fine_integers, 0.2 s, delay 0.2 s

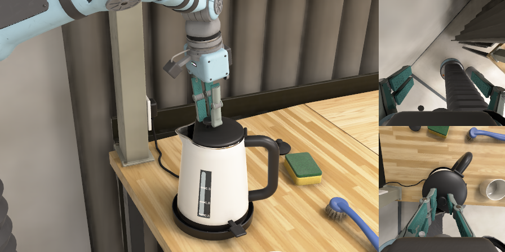R 376 -512 1162, 10 -7 -99, -59 -81 0, 23. L 551 211 1298, 0 0 -100, 0 -100 0, 120. Camera -446 -845 1654, 78 36 -51, 42 -91 0
37613,-51167,116211,29442,-9631,1804,2343,55087,21112,129837,-31407,-2,-13,12000

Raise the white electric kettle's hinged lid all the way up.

37756,-51297,116580,29756,-9772,1970,2064,55129,21186,129810,-31415,-3,-2,12000
